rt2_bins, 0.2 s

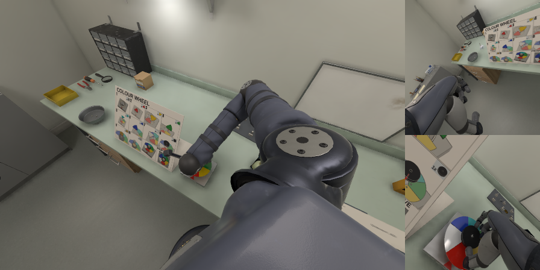R 344 -274 65, 0 0 -100, 37 -93 0, 30, tips 16 16 110, 16 78 109, 7 45 63, -10 43 56, -22 42 51. L 511 221 337, 0 0 -100, -92 39 0, 31, tips 16 -15 107, 16 -79 108, 6 -44 74, -10 -40 66, -21 -39 59. Head -45 52. Camera 103 -53 702, 44 -43 -79, -71 -71 0

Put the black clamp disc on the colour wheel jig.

0 128 128 125 128 128 128 214 128 128 128 128 128 128 128 128 128 128 128 128 128 128 128 128 128 128 128 128 128 171 128 128 128 128 128 128 128 128 128 128 128 128 128 128 128 128 128
